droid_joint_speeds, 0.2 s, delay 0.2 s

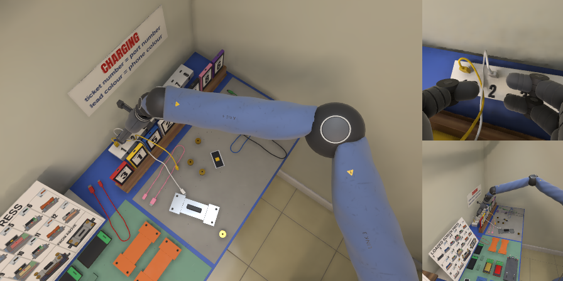R joints -5 106 -19 72 -40 18 -145, 645 -1069 923, 47 -17 -87, -60 -78 -17, 31, tips 0 -28 159, 15 26 160, -15 26 160. Torso joints 596. Base. Camera 427 -610 1880, -8 -35 -94, -98 19 1

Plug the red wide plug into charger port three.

[-0.04, 0.09, 0.04, 0.03, -0.10, 0.06, 0.04, 0.84, 0.000, 0.029, -0.003, 0.000, -0.021, 0.000, 0.000, -0.026, 0.000, 0.001, 0.000, 0.000, 0.00]
